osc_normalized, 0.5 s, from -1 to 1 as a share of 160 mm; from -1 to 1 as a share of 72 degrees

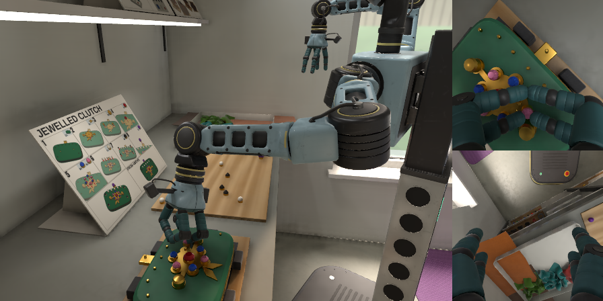R 365 -247 327, 0 0 -100, 0 100 0, 112, tips 19 -66 131, 19 66 131, -19 66 131, -19 -66 131. L 235 652 62, -9 37 -92, 94 -27 -20, 0, tips 19 6 108, 19 -7 108, -19 -10 109, -19 10 109. Base. Camera -167 1001 476, 58 -73 -36, -78 -62 0

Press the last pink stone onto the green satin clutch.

[0.001, 0.002, 0.000, 0.000, 0.000, 0.000, -1.00, 0.000, 0.000, 0.000, 0.000, 0.000, 0.000, 0.000, 0.000, 0.000, 0.000, 0.000, 0.000, -0.003, 0.006, 0.056, 0.000, 0.000, 0.000, 1.00, 0.000, 0.000, 0.000, 0.000, 0.000, 0.000, 0.000, 0.000, 0.000, 0.000, 0.000, 0.000, 0.000, 0.000, 0.000]
